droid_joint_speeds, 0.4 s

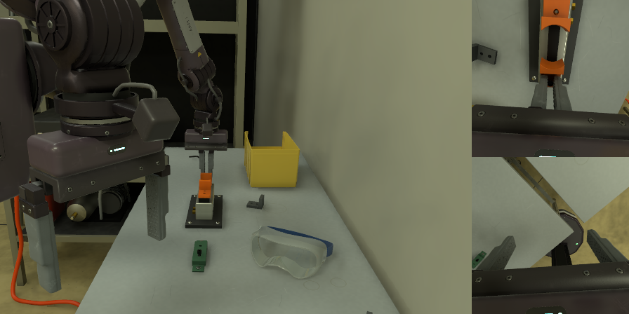R joints 142 -1 -123 94 -51 49 -172, 441 48 254, 0 0 -100, 0 -100 0, 110. L joints -3 142 -94 115 7 27 -141, 55 612 89, 0 0 -100, -78 -63 0, 9. Torso joints 704. Base. Camera 751 -150 460, -59 75 -30, 78 62 2

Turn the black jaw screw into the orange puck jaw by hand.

[0.00, 0.00, 0.00, 0.00, 0.00, 0.01, 0.00, 0.00, -0.10, -0.01, -0.02, -0.02, 0.14, 0.02, 0.04, 0.78, -0.002, 0.000, 0.000, 0.000]
